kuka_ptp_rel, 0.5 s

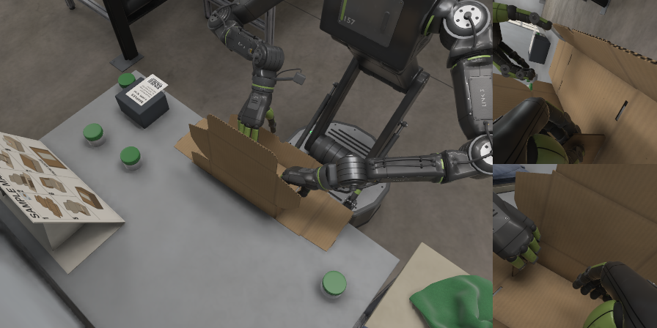R joints 46 35 -58 122 30 -79 66, 456 -49 889, 4 26 -96, 99 12 7, 80, tips 15 -1 125, 21 94 126, 4 94 125, -13 95 122, -27 93 108. L joints 60 43 -76 94 83 -40 -63, 530 98 826, 49 -6 -87, 9 100 -2, 0, tips 17 -46 120, 22 -58 125, 3 -56 124, -12 -54 121, -27 -55 109. Torso joints 393. Base. Camera 959 356 1801, -38 -36 -85, -66 75 -2

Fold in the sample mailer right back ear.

R: PTP_REL {A1 1.76, A2 14.75, A3 6.40, A4 -8.66, A5 25.28, A6 15.39, A7 -21.32}
